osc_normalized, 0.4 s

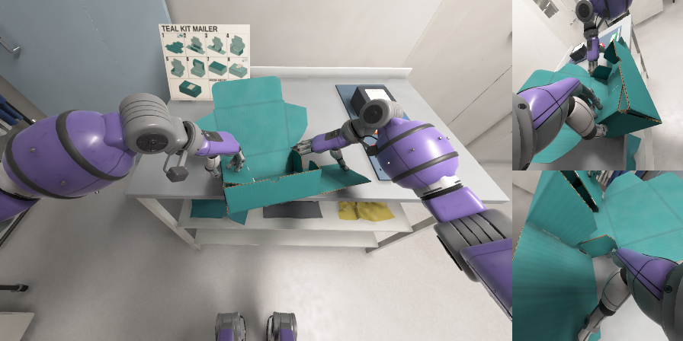R 515 -208 847, -4 -12 -99, 33 93 -13, 96, tips 15 -29 114, 16 136 103, 5 154 101, -17 145 97. L 425 74 942, 4 3 -100, -56 83 0, 24, tips 15 -24 124, 23 -70 125, 6 -56 121, -10 -43 57. Base. Head 0 54. Camera 150 0 1326, 58 0 -81, 0 -100 0

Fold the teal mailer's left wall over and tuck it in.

[-0.019, -0.004, 0.019, 0.000, 0.000, 0.000, -1.00, -0.007, -0.015, -0.006, 0.094, 0.059, -0.074, 0.000, 0.000, 0.000, 0.000, 0.000, 0.000, -0.056, -0.004, -0.037, 0.000, 0.000, 0.000, 0.56, -0.009, 0.089, 0.027, 0.002, -0.043, 0.012, 0.000, -0.046, 0.021, 0.000, -0.006, -0.007, 0.000, 0.000, 0.000, 0.000, 0.000]
